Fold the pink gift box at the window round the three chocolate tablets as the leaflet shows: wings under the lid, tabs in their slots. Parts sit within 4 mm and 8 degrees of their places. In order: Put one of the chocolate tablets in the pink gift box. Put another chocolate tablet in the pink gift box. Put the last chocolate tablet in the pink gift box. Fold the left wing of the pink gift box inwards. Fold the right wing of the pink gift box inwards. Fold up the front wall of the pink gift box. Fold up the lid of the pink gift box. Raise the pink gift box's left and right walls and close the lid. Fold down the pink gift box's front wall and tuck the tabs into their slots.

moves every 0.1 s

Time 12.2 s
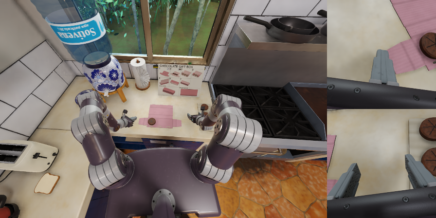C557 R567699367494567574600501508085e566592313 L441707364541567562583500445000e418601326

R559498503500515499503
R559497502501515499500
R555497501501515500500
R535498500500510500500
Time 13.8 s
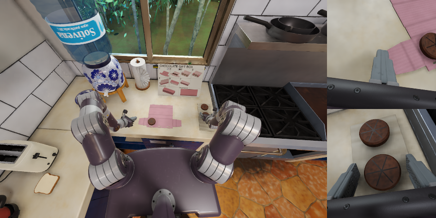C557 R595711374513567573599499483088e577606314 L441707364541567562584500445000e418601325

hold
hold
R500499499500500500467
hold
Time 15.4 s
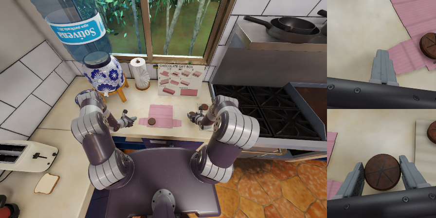C557 R559703369486567573598499520065e563596315 L441707364541567562584500445000e418601326

R438504490500481501500
R439504490500481501500
R438504489500481501500
R439503489500481501500
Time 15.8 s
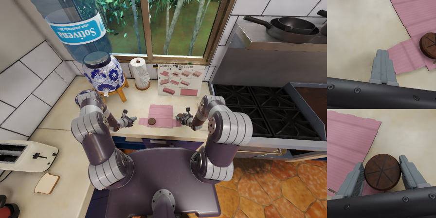C557 R537705366469567567591499542065e552598318 L441707364541567562584500445000e419601326

R439503489501481500500
R439503488501481501500
R439504488500481501500
R441504488500481501500
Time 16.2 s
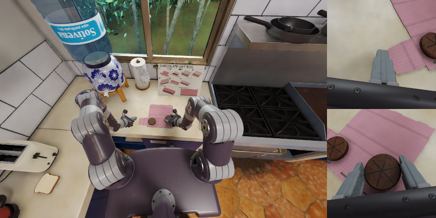C557 R508707362450567555574499567065e538600319 L441707364541567562584500445000e419601326

R444503488500482501500
R465501491500489500500
hold
R499498498500499501500
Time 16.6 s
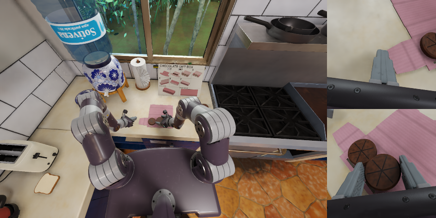C557 R493708359442567546562499579065e531601318 L441708364541567562584500445000e419601326

R501499499
hold
R500500499
R500504499
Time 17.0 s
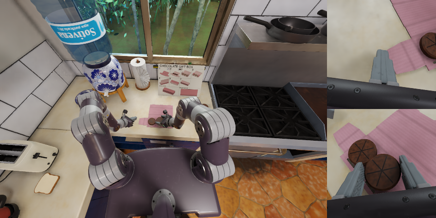C557 R492708359441567546562500579065e530602319 L441707364541567562584500445000e419601326

R500510499
R500512499
R500511498500500500514
R501506498500500500513
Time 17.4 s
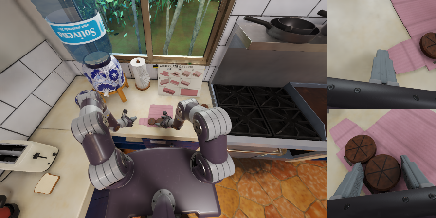C557 R492713359441567546561500579079e530607319 L441707364541567562584500445000e419601326

hold
R501500499
R501497499
R501485499
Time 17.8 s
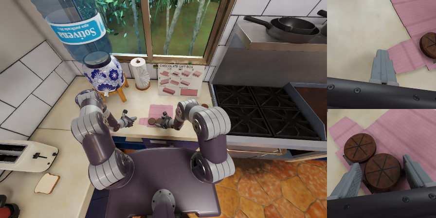C557 R492713359441567546561500579078e530607320 L441707364541567562584500445000e419601326

R505472501500501500500
R520471506500505500500
R537478512501510500503
R549488516501514500500
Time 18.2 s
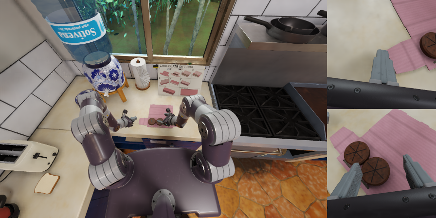C556 R500703362445567550567499574081e535597318 L441707364541567562583500445000e419601326

R554494518500515501500
R556497518500516501500
R556498518501516500500
R557497518501516499500
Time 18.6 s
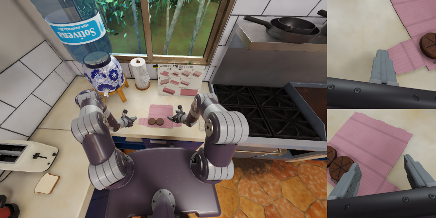C557 R522701369457566562582500557081e547596319 L441707364541567562583500445000e419601326

R558497518501517499503
R558497517501517500500
R557497517500516500500
R557497517500516500500
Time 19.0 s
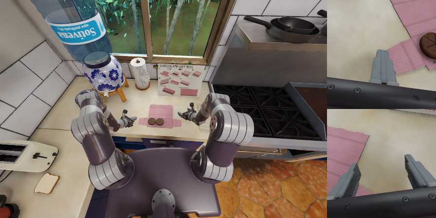C557 R547700377472566570593500537084e559596319 L441707364541567562583500445000e419601326

R557497517501517500500
R557497516501517500500
R557497516500516499503
R557497516500516499500
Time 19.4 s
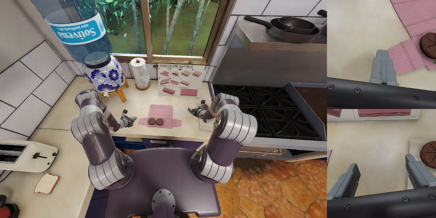C557 R570700384489565575599500515087e568597319 L441707364541567562584500445000e418601326

R557496516501516500500
R557496515501517500500
R553497514501516500500
R533497508500510499500
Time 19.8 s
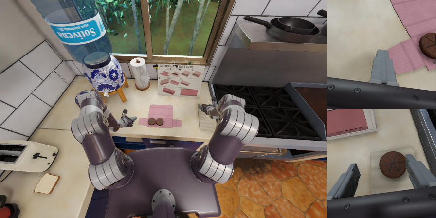C557 R594699391506564576600501492087e576600319 L441707364541567562584500445000e418601326

R513497502500504499500
hold
hold
hold
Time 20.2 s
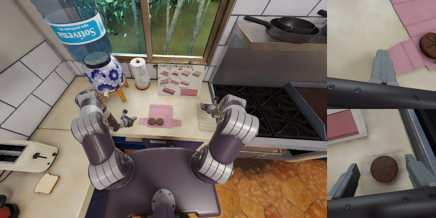C557 R597699391509564576599500489087e577600319 L441707364541567562584500445000e418601326

hold
R500511504
R501522508
R501526510
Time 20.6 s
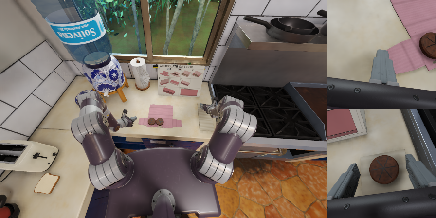C556 R597703394509564576599500489087e577605321 L441707364541567562584500445000e418601326

R501523509
R501516506
R501508502
R500502500501501500500
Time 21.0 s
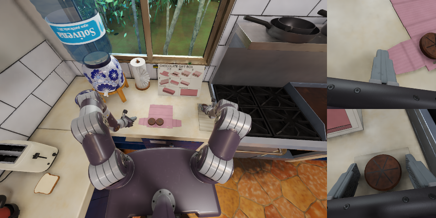C557 R598711396509564576599500489087e577613322 L441707364541567562584500445000e418601325

R500500499
hold
R500499499500500500468
hold
